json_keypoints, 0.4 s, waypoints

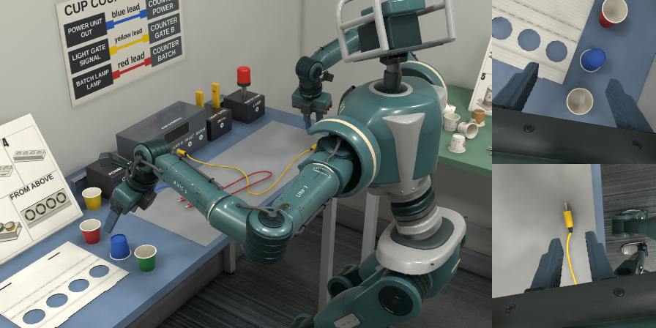R 349 -213 94, 2 -24 -97, -100 -8 0, 28. L 416 535 153, 49 8 -87, 16 -99 0, 80. Base. Camera -502 1324 940, 51 -71 -49, -82 -58 -2
{"right": {"points": [346.3, -183.8, 210.4, 372.5, -211.1, 94.0, 325.0, -214.8, 94.0]}, "left": {"points": [356.9, 525.3, 256.7, 424.0, 485.3, 152.8, 408.3, 584.3, 152.9]}, "base": [0.0, 0.0, 0.000]}

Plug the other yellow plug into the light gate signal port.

{"right": {"points": [357.4, -193.0, 128.3, 383.4, -230.9, 14.9, 335.8, -233.5, 14.9]}, "left": {"points": [357.1, 525.3, 256.8, 424.1, 485.3, 152.8, 408.5, 584.3, 152.9]}, "base": [0.1, 0.0, 0.000]}
